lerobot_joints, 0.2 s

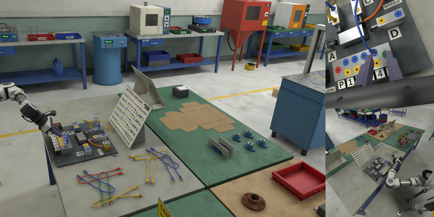R joints -57 91 88 131 -53 -87 -75, 735 -32 150, 62 11 -78, 4 -99 -11, 24. Torso joints 631. Base. Camera 759 -1545 1003, 34 84 -43, 93 -35 5
{"j1.pos": -56.7, "j2.pos": 91.0, "j3.pos": 88.3, "j4.pos": 131.1, "j5.pos": -53.2, "j6.pos": -87.1, "j7.pos": -75.3, "grip.pos": 22, "t1.pos": 631.4, "forward.pos": 0.0, "left.pos": 0.0, "turn_left.pos": 0.0}

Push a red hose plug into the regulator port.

{"j1.pos": -51.6, "j2.pos": 94.4, "j3.pos": 87.9, "j4.pos": 129.3, "j5.pos": -55.3, "j6.pos": -87.6, "j7.pos": -69.4, "grip.pos": 22, "t1.pos": 629.7, "forward.pos": -0.1, "left.pos": -0.3, "turn_left.pos": 0.0}
